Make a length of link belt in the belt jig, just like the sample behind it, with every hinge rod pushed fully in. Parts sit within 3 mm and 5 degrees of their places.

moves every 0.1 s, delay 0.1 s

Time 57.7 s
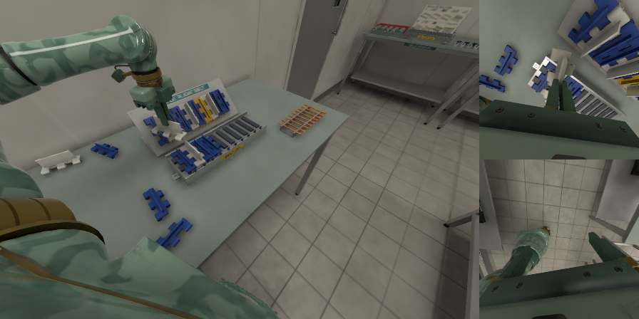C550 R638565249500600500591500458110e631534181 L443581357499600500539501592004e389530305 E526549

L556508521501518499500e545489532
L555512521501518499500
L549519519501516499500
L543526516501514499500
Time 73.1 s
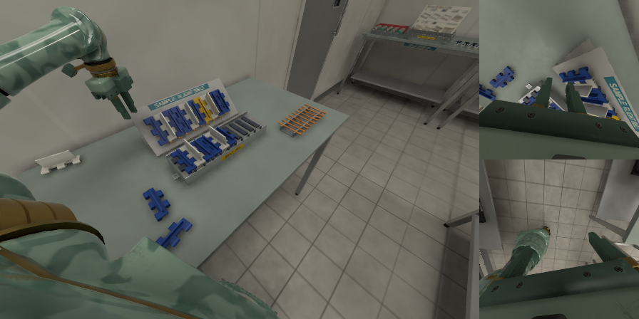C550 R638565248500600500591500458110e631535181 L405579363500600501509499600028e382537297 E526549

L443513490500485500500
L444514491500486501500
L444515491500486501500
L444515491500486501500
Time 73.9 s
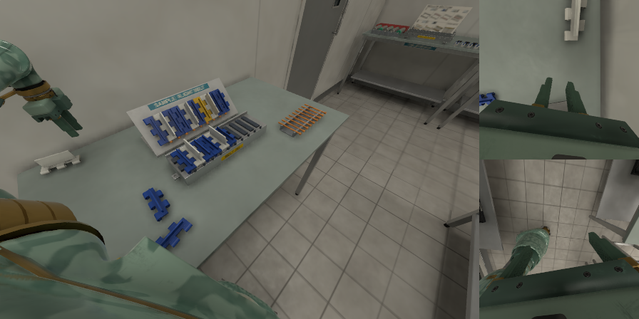C550 R638565248500600500591500458110e631535181 L356592353501600500466500594028e375543284 E526549

L447517492500487501500
L452518493500488501500
L467519496500492501500
L482519498501495501500
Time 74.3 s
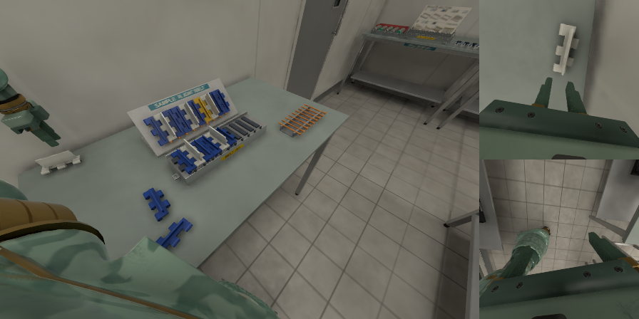C550 R638565248500600500591500458110e631534181 L335599349502600499449501586028e378541291 E526549

L492511500
L497503501
hold
hold
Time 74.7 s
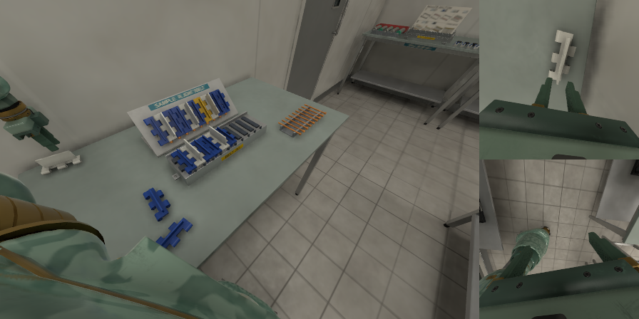C550 R638565248500600500591500458110e631534181 L332603349501600500446500584028e382541297 E526549

hold
hold
L499507499
L498514498
L498518498500501500500
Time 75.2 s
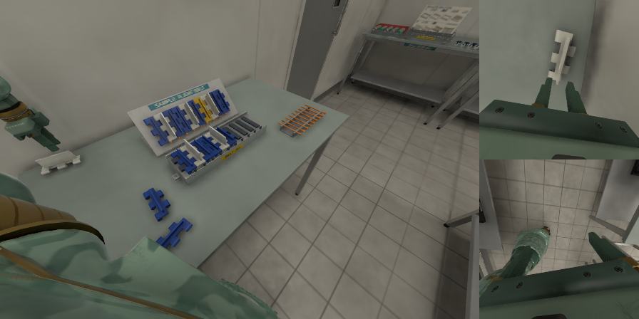C550 R638565248500600500591500458110e631534181 L332605349500600500446500584028e382542298 E526549

L499518498
L499516499e508513508
L500514499e509517510
L501509500e505512506
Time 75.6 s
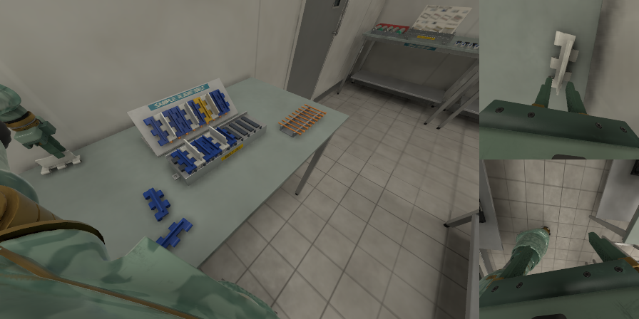C550 R638565248500600500591500458110e631534181 L331612348500600500447500585028e385546300 E526549

Le501504502
hold
hold
L500500499500500500472
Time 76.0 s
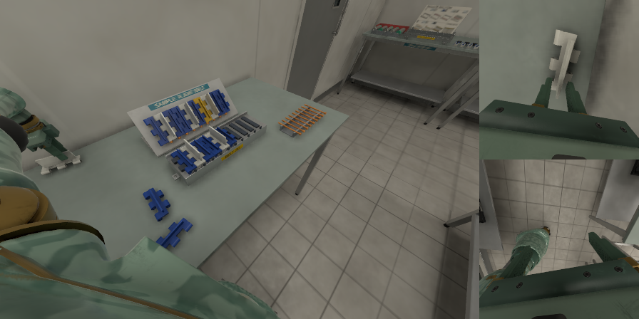C550 R638565249500600500591500458110e631534181 L331614348500600501447500585028e386549302 E526549

hold
L499499499
hold
hold
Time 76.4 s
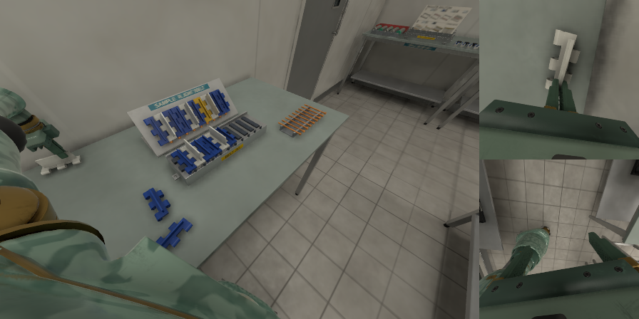C550 R638565248500600500591500458110e631534181 L331614348500600501447500585004e386549301 E526549

hold
L500488500e493491494
L502477501
L512473502500503500500
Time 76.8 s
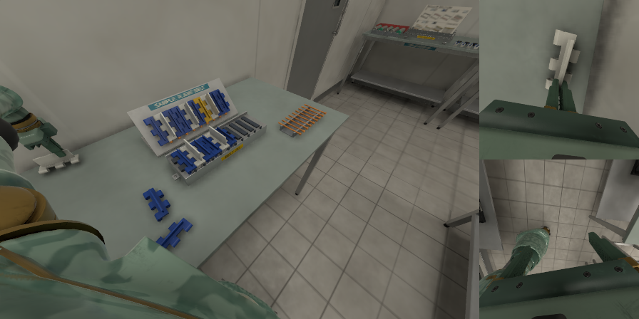C550 R638565248500600500591500458110e631534181 L331611348500600500447500585004e385547300 E526549

L521474503500505500500
L527473505500506500500
L537471507500508500500
L544469508500510500500
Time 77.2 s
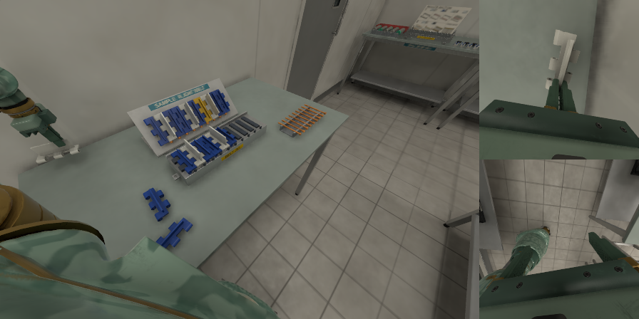C550 R638565249500600500591500458110e632534181 L341600351499600500454500589004e377540289 E526549

L547467508500511499500
L548467508499511499500
L549468509499511499500
L550469509499511499500
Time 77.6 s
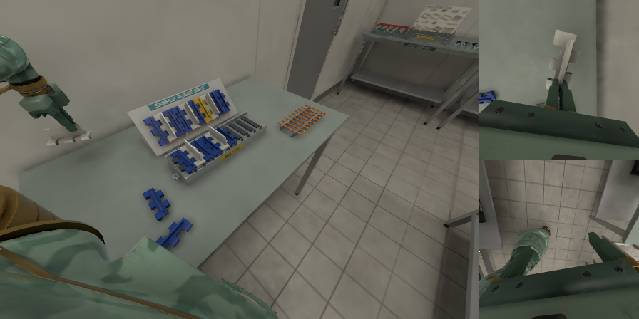C550 R638565249500600500591500458110e631534181 L361585355499600501468499595004e375539284 E526549

L550470508499511499500
L551472509499512499500
L553478510499513499500
L555485511499513499500
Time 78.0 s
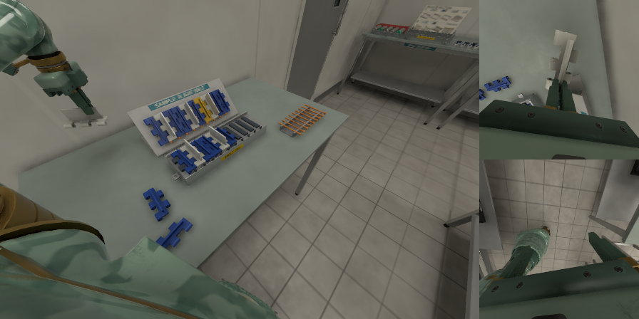C550 R638565249500600500591500458110e631534181 L380574359499600501483499598004e377538289 E526549

L557490511499513499500
L558494510499513499500e516498524
L558499510500513500500e518496525
L557501510500513500500
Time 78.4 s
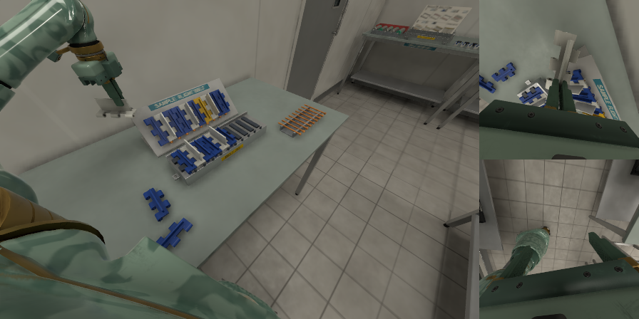C550 R638565249500600500591500458110e631534181 L408569365500600500505500600004e384538299 E526549

L557502511500512499500
L557503511500512499500
L556505510500513500500
L556508510500513500500
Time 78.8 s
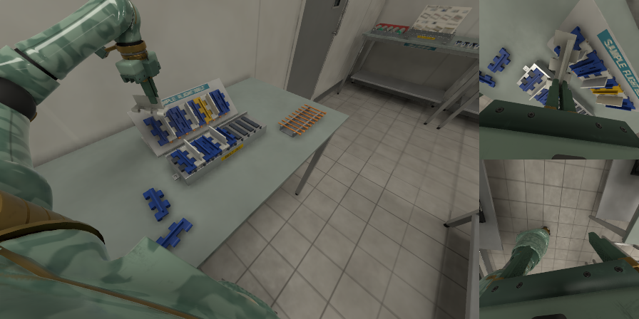C550 R638565249500600500591500458110e631534181 L433570370500600500524500597004e394537311 E526549

L556510510500513499500
L555511510501512499500
L555512511501512500500
L555513511501512500500
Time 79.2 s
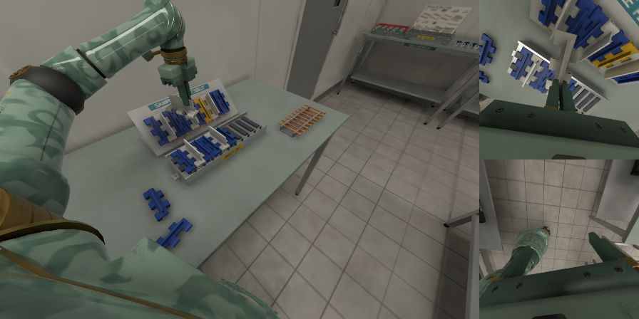C550 R638565249500600500591500458110e631534181 L457575376500600500542500591004e409538322 E526549

L555514510501513499500
L554515510501512499500
L553519510500512500500
L552522510501511500500
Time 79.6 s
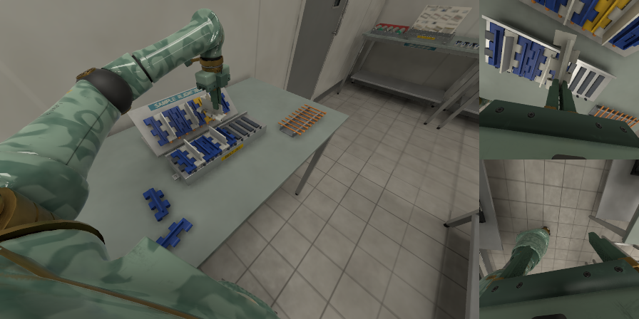C550 R638565249500600500591500458110e631534181 L481582381500600500558500581004e430542329 E526549

L547525510501510499500
L540526508501509499500
L524526505501506500500
L510522503
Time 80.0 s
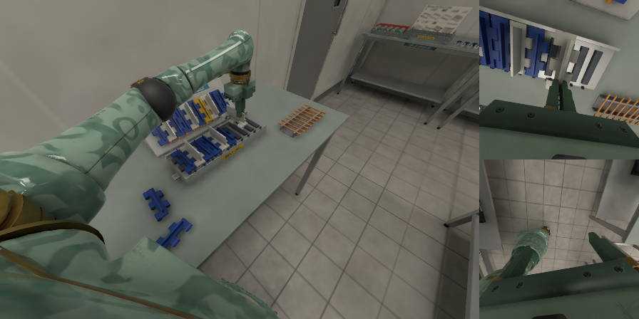C550 R638565248500600500591500458110e631534181 L500593385500600499570501571004e452547331 E526549

L501513502
hold
hold
hold
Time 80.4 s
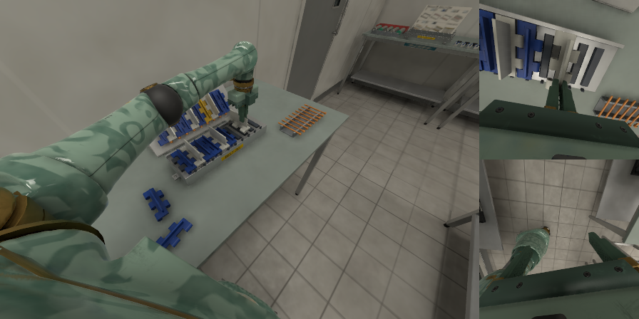C550 R638565249500600500591500458110e631534181 L502598385500600500570500571004e456549330 E526549

L500504499500501500500
L500509499
L500510500
L499509500
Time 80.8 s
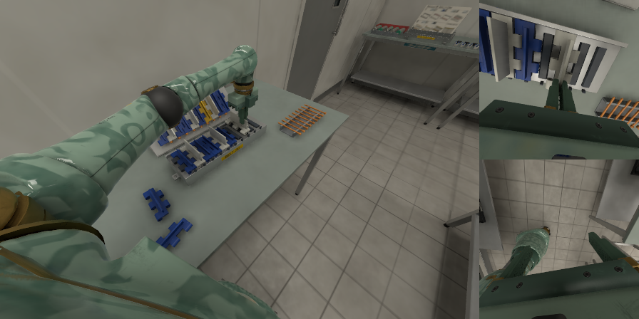C550 R638565249500600500591500458110e631534181 L502601385500600500571500570004e456551330 E526549

L500509499
L500509500
L499506500
L500502499
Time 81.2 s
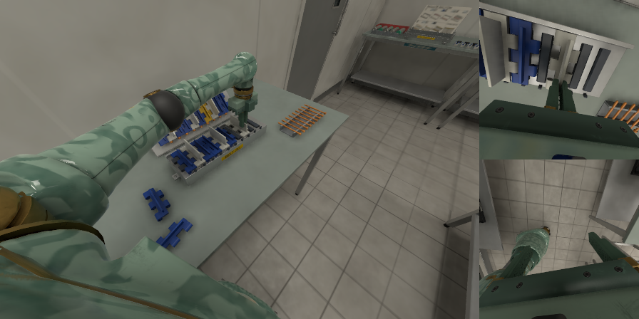C550 R638565249500600500591500458110e631534181 L502604385500600500571500570004e456553330 E526549

hold
hold
L500502499500500500524
hold
hold
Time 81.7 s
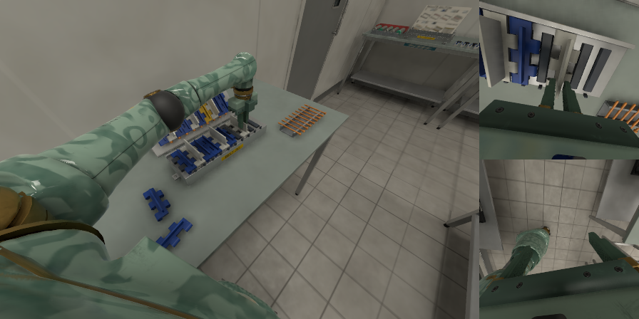C550 R638565249500600500591500458110e631534181 L502605385500600500571500570028e456553330 E526549

hold
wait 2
L500486500
L500471500
L499458499
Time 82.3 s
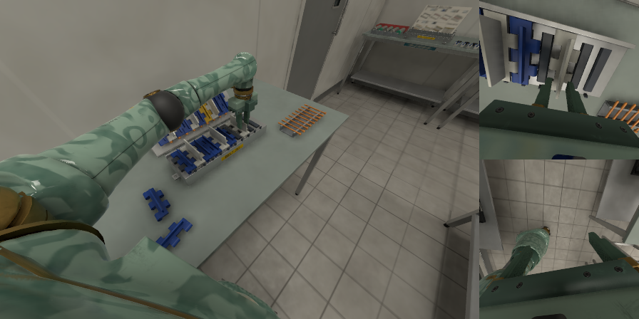C550 R638565248500600500591500458110e631534181 L502603385500600500571500570028e456552329 E526549

L499452499
L499457499
L500466499
L500481499
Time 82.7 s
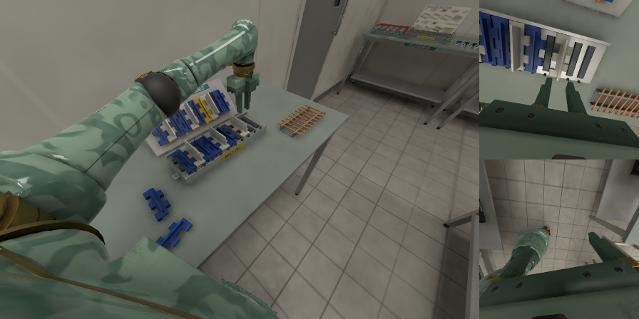C550 R638565249500600500591500458110e631534181 L502584385500600500571500570028e456543331 E526549

hold
hold
hold
hold
B501498503
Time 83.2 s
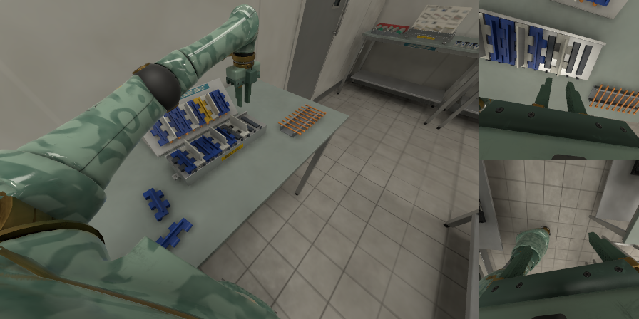C550 R638565248500600500591500458110e631534181 L502579385500600500571500571028e457540330 E526549

B503494507
B506490512
B508487518
B510483523
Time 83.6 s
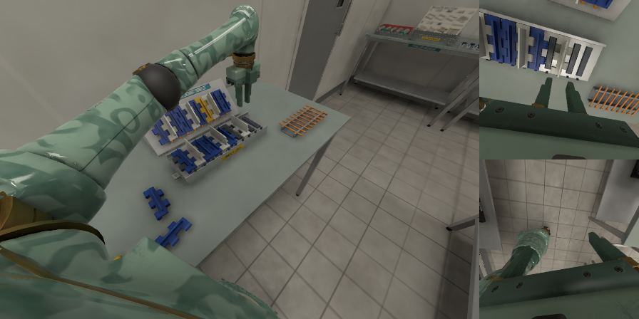C550 R638565249500600500591500458110e632534181 L502579385500600500571500570028e458540331 E526549

B512478528
B514475532
B517471537
B519469541
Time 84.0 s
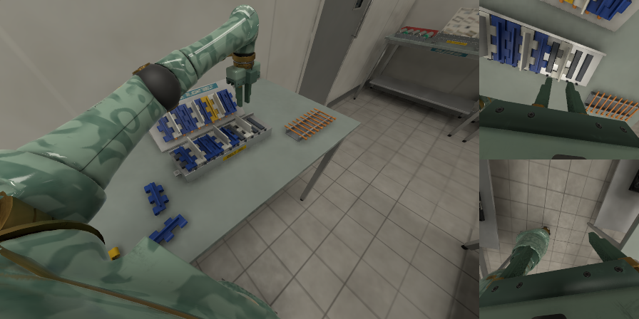C550 R638565249500600500591500458110e632534181 L502579385500600500571500570028e458540331 E526549

B521466545
B522463548
B523461551
L500499500 B525458555
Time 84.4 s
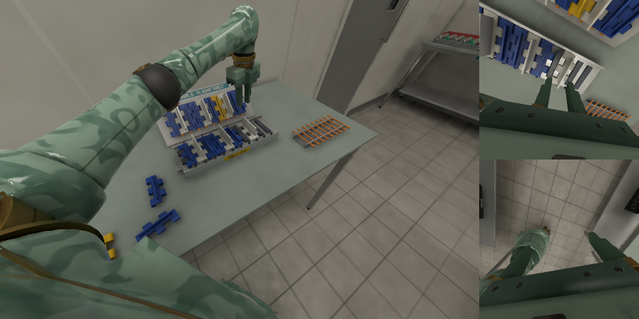C550 R638565248500600500591500458110e631534181 L502580385500600500571500570028e458540330 E526549

B527457557
B527457557
B528454560
B528454561
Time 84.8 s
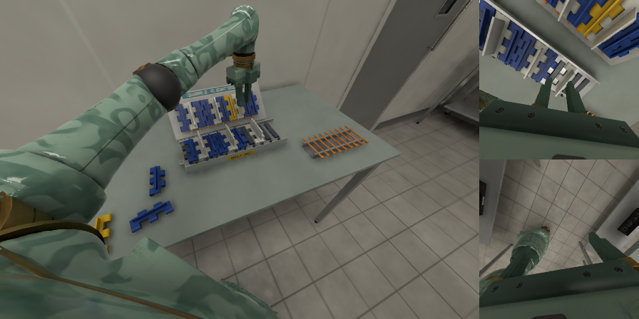C550 R638565249500600500591500458110e631534181 L502579385500600500571500570028e458540330 E526549

B529453562
B529453561
B529453562
B529454561
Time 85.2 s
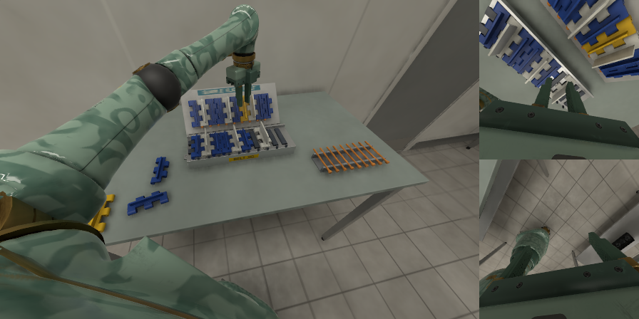C550 R638565249500600500591500458110e631534181 L502579385500600500571500570028e458540330 E526549

B528455559
B526457557
B525459555
B524461552
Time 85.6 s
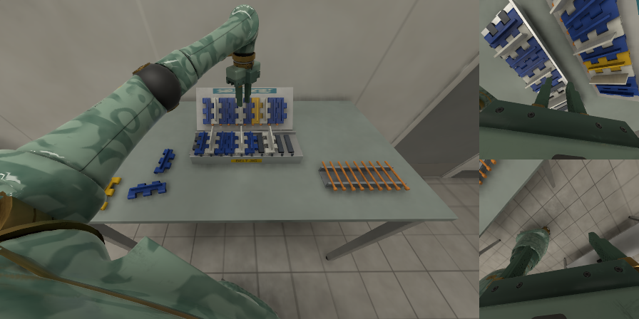C550 R638565249500600500591500458110e631534181 L502579385500600500571500570028e457540330 E526549

B523462550
B521465545
B519468542
B518470539
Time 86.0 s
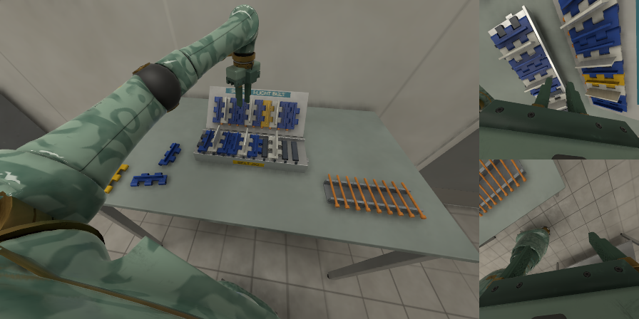C550 R638565249500600500591500458110e631534181 L502579385500600500571500570028e457540330 E526549

B515474533
B513477530
B511481524
B509485519
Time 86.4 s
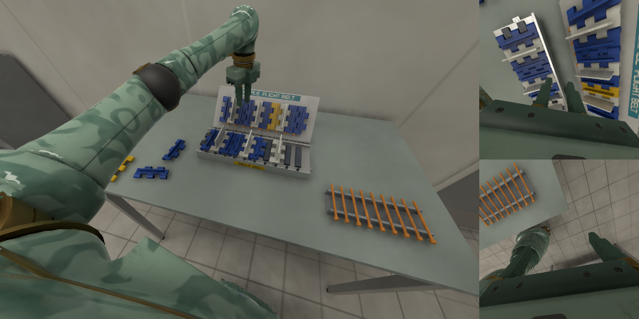C550 R638565249500600500591500458110e631534181 L502579385500600500571500570028e457540330 E526549

B506489514
B504493509
B502497504
hold
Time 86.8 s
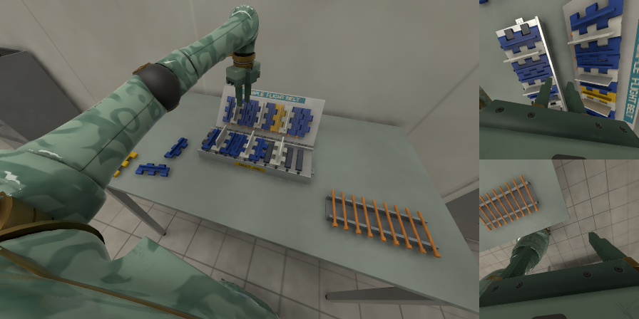C550 R638565249500600500591500458110e631534181 L502579385500600500571500570028e457540330 E526549

hold
hold
hold
L489501497500495500500
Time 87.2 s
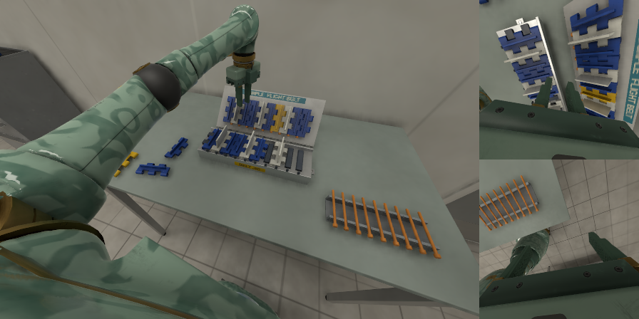C550 R638565249500600500591500458110e631534181 L502579385500600500571500570028e458540330 E526549

L475503493500488500500
L460506489500481500500
L451507486499476500500
L445509484499473500500
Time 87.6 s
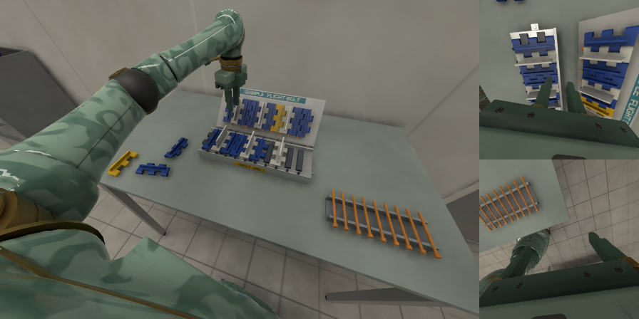C550 R638565248500600500591500458110e631534181 L490581382500600501554500584028e444542331 E526549

L442510483499472500500
L442510483499472500500
L441511483499471500500
L442511483499471499500
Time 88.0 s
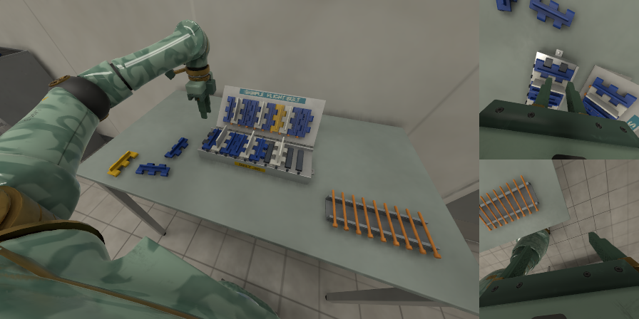C550 R638565248500600500591500458110e631534181 L465586374500600501515499599028e418544325 E526549

L442512483499471499500
L442513483498472500500
L442513483498472500500
L443514484499472500500
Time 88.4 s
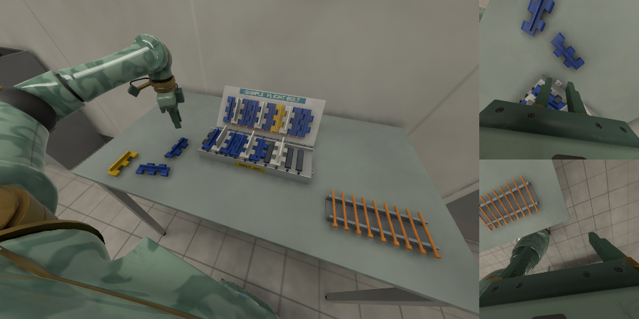C550 R638565249500600500591500458110e631534181 L440591367500600500472500596028e397544313 E526549

L443515484499472500500
L444515484499472500500
L444515484500473500500
L444516484500472500500
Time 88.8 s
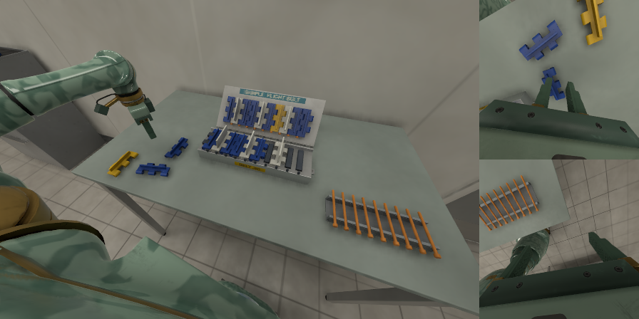C550 R638565248500600500591500458110e631534181 L415598359500600500435500576028e382542298 E526549

L446516484500473500500
L447516485499474500500
L450515486499476500500
L461513490500481501500
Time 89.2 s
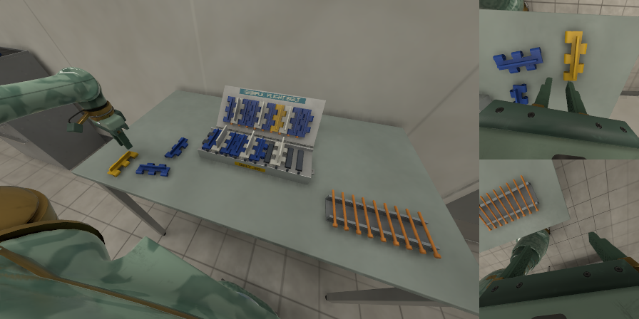C550 R638565249500600500591500458110e631534181 L392605352500600500410501544028e375538284 E526549

L475511493500488501500
L488507496500494500500
hold
L500499500
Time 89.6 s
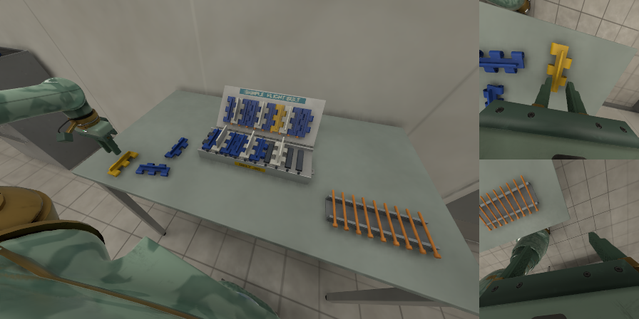C550 R638565248500600500591500458110e631534181 L382609349500600500404500528028e373536280 E526549

hold
hold
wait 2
L501500500
hold
